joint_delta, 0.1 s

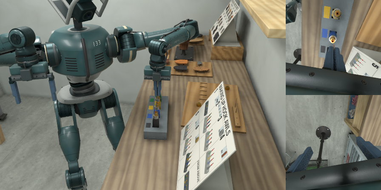R joints 115 50 -86 107 -75 103 -106, 428 -218 1114, 14 0 -99, 26 97 4, 110. L joints 126 69 -115 129 104 -89 28, 339 270 992, 0 0 -100, 49 87 1, 3. Torso joints 358. Base. Camera 1310 -141 1565, -83 29 -48, 34 94 -2

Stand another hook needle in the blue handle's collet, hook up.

R500501500500500499500500 L491499495505493513501497 B500500500
